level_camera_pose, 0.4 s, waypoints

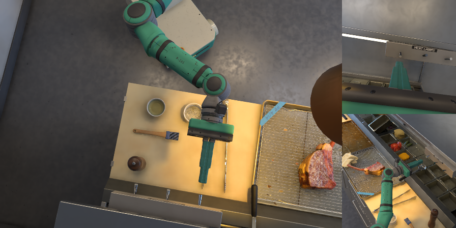R 82 920 -35, -17 0 -99, -99 -1 17, 0. Camera 2315, -1 99 16, 100 1 0
R521730241483500401401499517000

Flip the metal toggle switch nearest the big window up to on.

R519730232483500401401499517000
